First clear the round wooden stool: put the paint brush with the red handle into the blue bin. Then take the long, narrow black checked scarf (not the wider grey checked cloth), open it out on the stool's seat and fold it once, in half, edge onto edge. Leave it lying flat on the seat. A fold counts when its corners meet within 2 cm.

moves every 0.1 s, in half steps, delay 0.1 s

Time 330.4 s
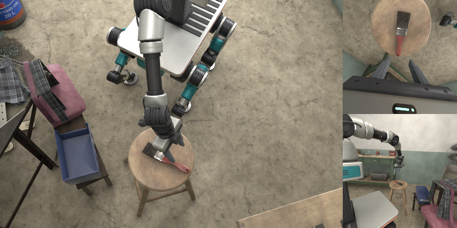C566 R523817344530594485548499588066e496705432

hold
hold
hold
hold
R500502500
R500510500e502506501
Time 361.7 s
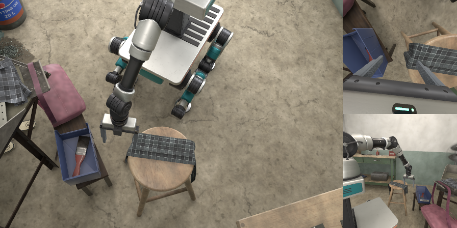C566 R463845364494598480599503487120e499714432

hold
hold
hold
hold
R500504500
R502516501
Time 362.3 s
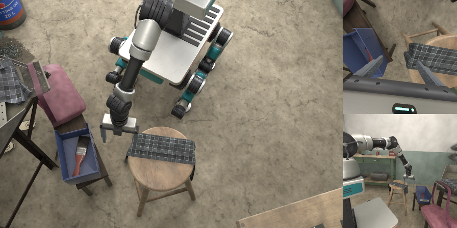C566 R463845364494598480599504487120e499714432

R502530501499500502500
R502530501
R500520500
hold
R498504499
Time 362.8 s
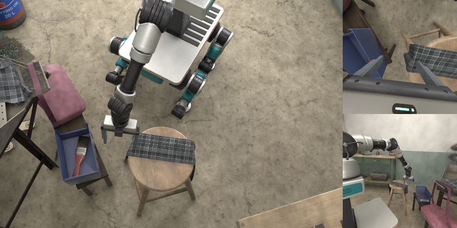C566 R463850364493598480599504487120e498717432

hold
R503504499
R518504497
R541504495
R564506492
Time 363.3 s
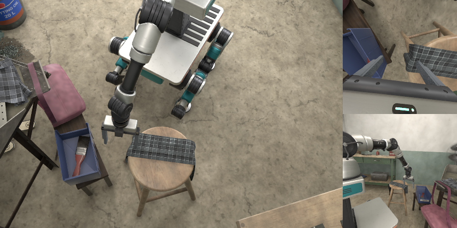C566 R464850363494598479599504487119e498718432

R578506491
R585506491
R590508492
R590508492
R590508492
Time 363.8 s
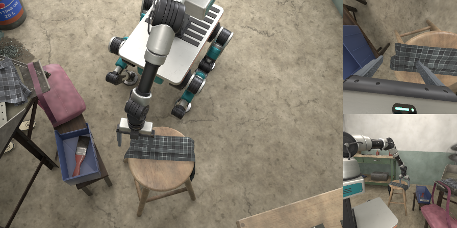C566 R481850361494598479599503487119e508716430

R590508492
R589508493
R581508494
R569508495
R546508498
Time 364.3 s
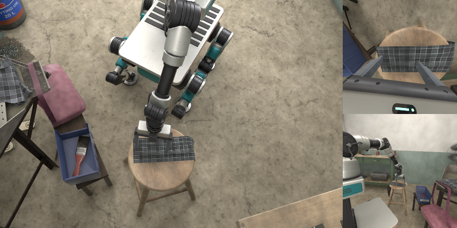C566 R499850359494598479599503487119e520715430

hold
hold
hold
hold
hold
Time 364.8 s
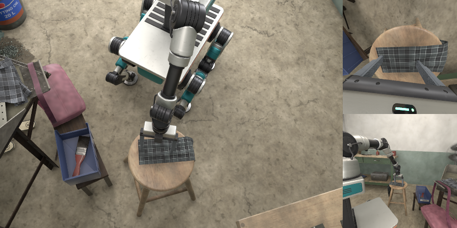C566 R503850358494598479599503487119e524716430

hold
hold
hold
hold
hold
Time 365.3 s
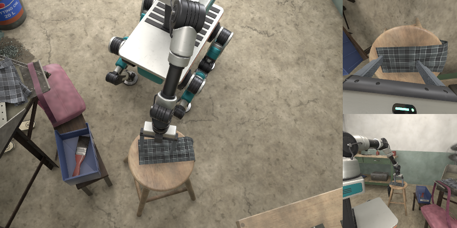C566 R503850358494598479599503487119e524716430

hold
hold
hold
hold
hold
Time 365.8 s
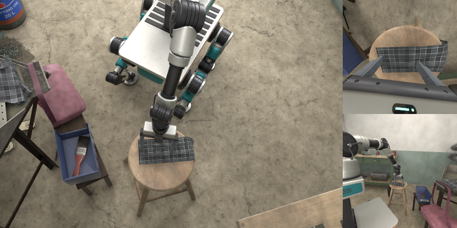C566 R503850358494598479599503487119e524716430

hold
hold
hold
hold
hold
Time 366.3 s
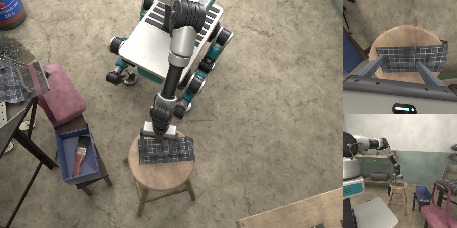C566 R503850358494598479599503487119e524716430

hold
R499508497501488503504
R498510492502476504507
R498510487502468504500
R498510487502468504500
R497510493502476504500
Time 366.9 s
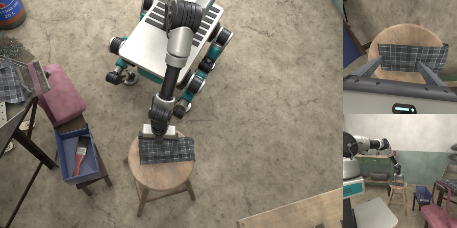C566 R503850356497598479600503500126e522716430

hold
R496510502
hold
hold
hold
R500512504502498501500
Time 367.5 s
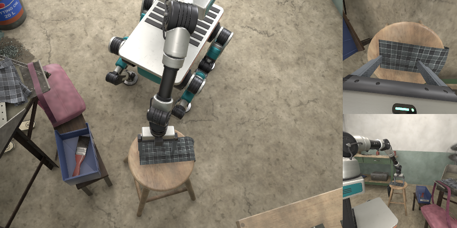C566 R503850355499598479600503508126e519718429

R501514503502496497500
R501512503502496492500
R500508504504496490500
R489504503501498491500
R478504501501498491478
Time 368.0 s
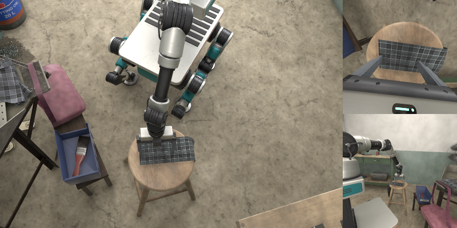C566 R503850355504598480600498510126e515718429

R469506500
R467508501501500494462
R469510500
R469510500502500497474
R467510501
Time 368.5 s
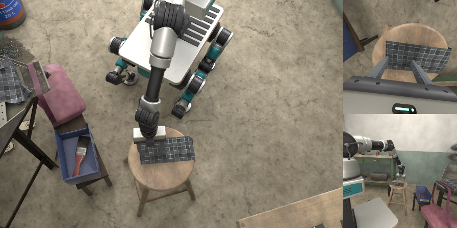C566 R497850354506598480599496510071e509719430

R471510501
R476510501501500498479
hold
hold
hold
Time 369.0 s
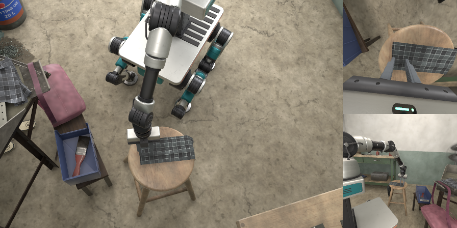C566 R492850354506598480599496510036e506721430

hold
R501512503500500504500
R501512503500500512500
hold
hold
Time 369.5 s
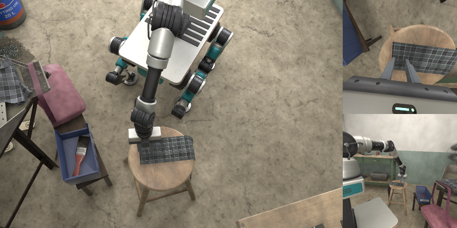C566 R492850354503598480599500510036e507721430

hold
R501510503500500500500
hold
hold
hold
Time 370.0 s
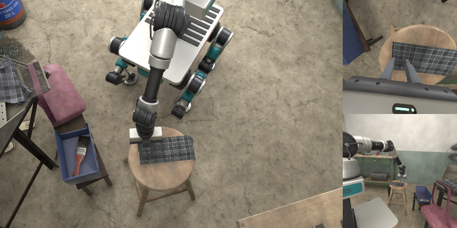C566 R492850354501598480600501510036e509721430

hold
R501510503500500500490
R501510503500500500490
R501510503502500501490
R501510503502500501490
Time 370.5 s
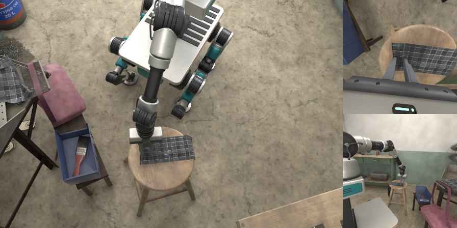C566 R492850354501598479600501510022e509721430

R500510504502500501490
R500510504500500500492
R500510504500500500494
hold
R502510504500500500495
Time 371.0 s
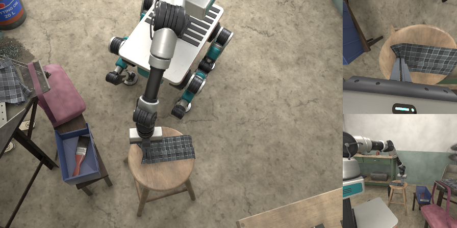C566 R492850354501598479600501510004e509721430

hold
hold
R502510504503498499500
hold
hold
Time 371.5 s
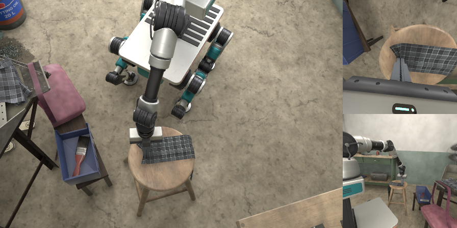C566 R492850354501598479600501510002e509720430

hold
hold
hold
hold
hold
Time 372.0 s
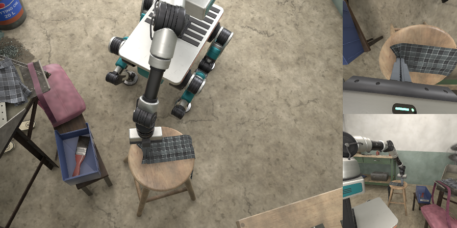C566 R492850354501598480599501510002e509721430

hold
hold
hold
hold
hold
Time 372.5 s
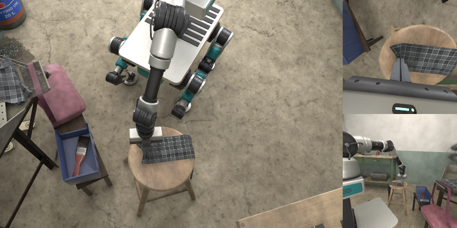C566 R492850354501598480599501510002e509721430

hold
hold
hold
R502496489501492503500
R500480474500484507500
R492458455498476511500
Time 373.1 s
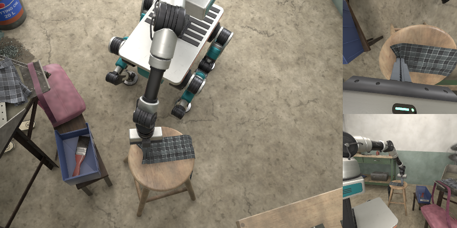C566 R492850353501598480599502512002e509721430

R480440445497472512500
R455426440495476516500
R431416437493482519500
R417410437491486523500
R410406440490488524500
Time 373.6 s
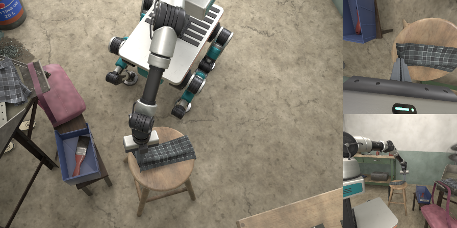C566 R483836341494597477595513529002e509721430

R412400444490490524500
R416394449489492522500
R422388455489494522500
R428384461490498520500
R438378467489500519500
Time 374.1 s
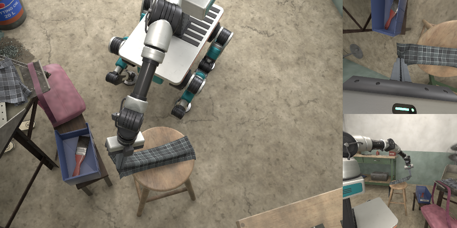C566 R465814330480593469589531533002e505718430

R446372474490500517500
R456374480491500515500
R464378485493500512500
R472382488494502510500
R480384490492502509500e511454509
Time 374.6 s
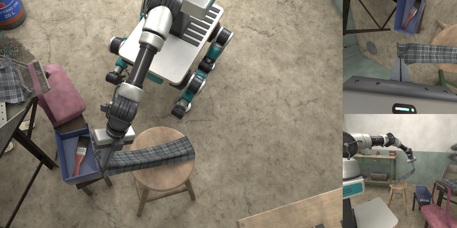C566 R455787325470588463585542531002e505708433

R485392491493500507500e512458512
R488402493493500507500
R489422495494500506500
R492440498495500504500
R494458499496500502500
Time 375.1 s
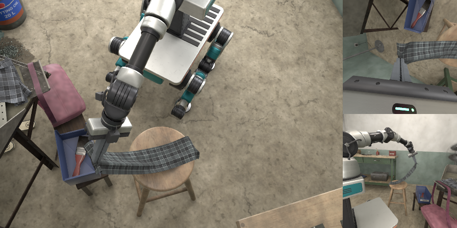C566 R452766323465584458583548528002e506699435

R495466497494500501500
R497480498
hold
hold
hold
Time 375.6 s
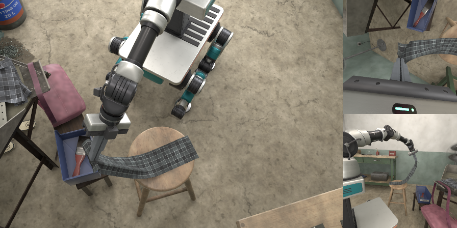C566 R451760323465583456583550527002e507695436

hold
hold
hold
hold
hold
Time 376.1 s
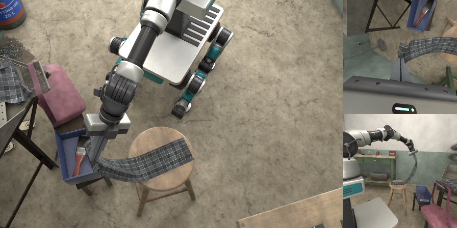C566 R451760323465583456583550527002e507695436

hold
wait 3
R530512512507500497500
R564526523511498493500
R598542534516496489500
R617554543518496485500
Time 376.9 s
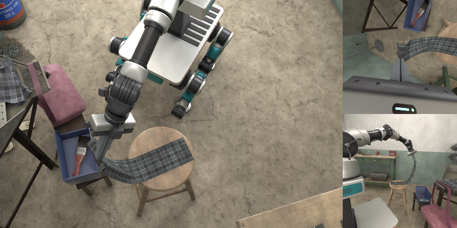C566 R457763325467585459584547529002e509694437

R622568546519496484500
R622578546517498484500
R613588546512498484500
R608594542508498486500
R602602541507500485500
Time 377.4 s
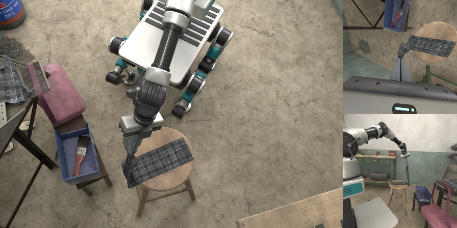C566 R482779334478592468587533535002e519688438

R597606541506500487500
R589608538506500487500
R586610539506500487500
R580612537506500487500e524532487
R577612535506500487500e521538485
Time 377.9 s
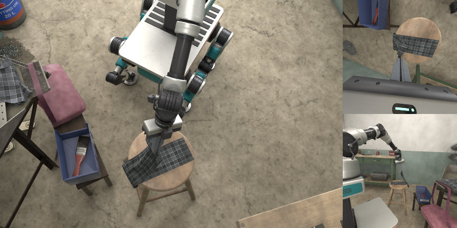C566 R502802343486595472590523537002e527690438

R573612533506500487500e515544483
R569610533506500487500e509548482
R566606531507500485500e504552482
R558598528506500487500
R551592524506500487500
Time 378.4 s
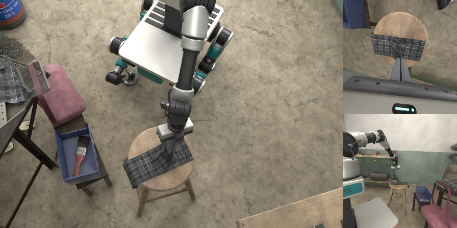C566 R518825350496597477592513537002e530700434

R546588521503500488500
R538582519503500488500
R533574515503500488500
R523562512505500489500
R516548508504500490500
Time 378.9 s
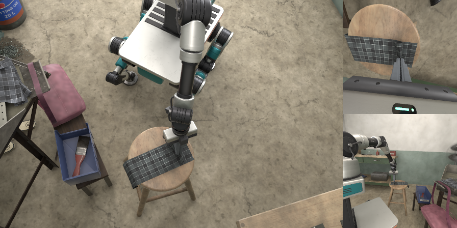C566 R527843354504598480593504538002e529711431

R508528502
hold
hold
hold
hold
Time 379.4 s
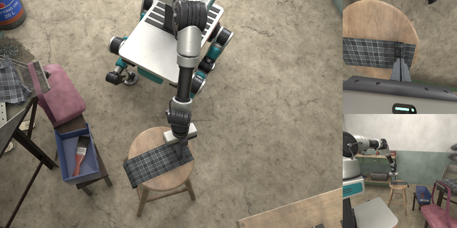C566 R528848354507598481593500537002e526716430

R508504502
R513508501501498498528
R513508501
hold
hold
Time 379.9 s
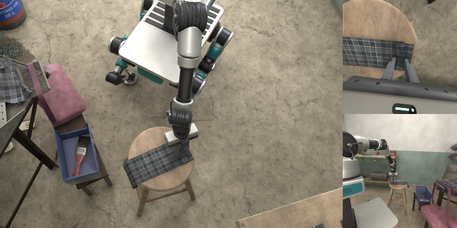C566 R530849355508598481592500538030e527717430

R501498498
R497482498
R488466493500500500490
R460464480501500498485
R436480470502500497493
R437510473
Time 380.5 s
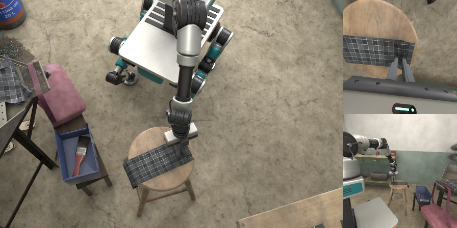C566 R528845353508598481592499538015e525715430

R458534481
R479540492
R490532494
hold
R502508501
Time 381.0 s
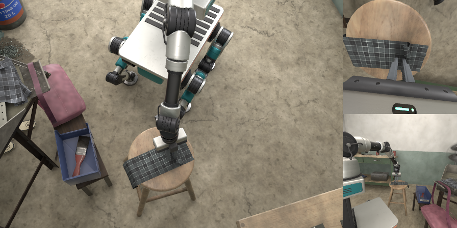C566 R519850349510598482592498538014e519723429

R509506505
R518506509500500500521
R527504514
R530504516500500500530
R530504516
